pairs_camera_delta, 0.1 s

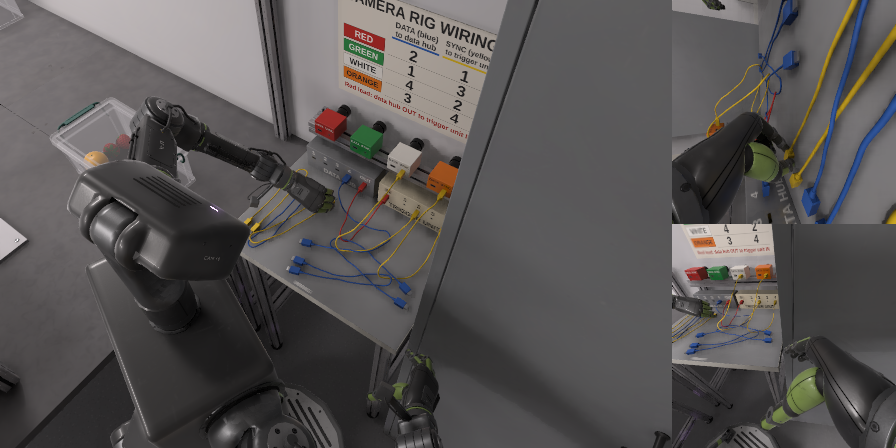R 111 300 953, -43 10 90, 71 -57 41, 96, tips 15 -12 123, 21 106 124, 4 106 125, -13 107 122, -28 104 102. L -24 -59 1362, 57 6 82, -61 -64 47, 2, tips 15 -35 125, 16 -59 126, 6 -43 75, -10 -40 66, -21 -39 59. Base. Camera 1085, -1 -58 -81

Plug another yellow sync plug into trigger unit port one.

R: position x=+0 y=+0 z=+0 | L: position x=-17 y=+5 z=-15 rotation rx=+0.0 ry=-0.2 rz=-0.1 grip=-1 thumb thumb_x=+0 thumb_y=-5 thumb_z=-2 index index_x=+1 index_y=+7 index_z=-2 middle middle_x=+0 middle_y=+0 middle_z=-1 ring ring_x=+0 ring_y=+0 ring_z=+0 little little_x=+0 little_y=+0 little_z=+1 | base forward=+0 left=+0 turn_left=+0.0
